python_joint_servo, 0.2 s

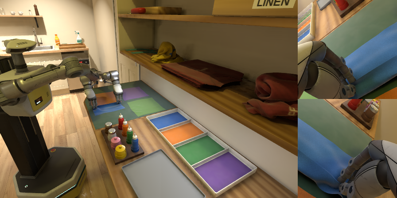R joints 116 2 -101 85 -79 92 -23, 438 133 26, 0 0 -100, 52 -85 0, 0, tips 18 45 133, 27 57 136, 7 56 135, -11 46 60. L joints 43 61 -35 116 80 -68 -4, 611 230 26, 0 0 -100, -52 86 1, 0, tips 18 -44 133, 25 -59 134, 7 -58 134, -12 -46 60. Torso joints 579. Base. Camera 902 -1002 699, -2 89 -46, 100 3 2
right.servo_j([2.031, 0.042, -1.769, 1.478, -1.387, 1.609, -0.406])
right.gripper.move(0.000)
right.move_thumb(0.018, 0.045, 0.133)
right.move_index(0.027, 0.057, 0.136)
right.move_middle(0.007, 0.056, 0.135)
right.move_ring(-0.011, 0.046, 0.060)
left.servo_j([0.750, 1.063, -0.617, 2.031, 1.390, -1.182, -0.076])
left.gripper.move(0.000)
left.move_thumb(0.018, -0.044, 0.133)
left.move_index(0.025, -0.059, 0.134)
left.move_middle(0.007, -0.058, 0.134)
left.move_ring(-0.012, -0.046, 0.060)
torso.move(0.579)
base.move(0.000, 0.000, 0.000)

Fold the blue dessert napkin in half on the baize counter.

right.move_thumb(0.016, 0.041, 0.133)
right.move_index(0.026, 0.063, 0.136)
right.move_middle(0.007, 0.063, 0.135)
right.move_ring(-0.011, 0.044, 0.066)
left.servo_j([0.750, 1.062, -0.617, 2.030, 1.390, -1.182, -0.077])
left.move_thumb(0.016, -0.040, 0.133)
left.move_index(0.025, -0.064, 0.135)
left.move_middle(0.007, -0.064, 0.134)
left.move_ring(-0.011, -0.045, 0.065)
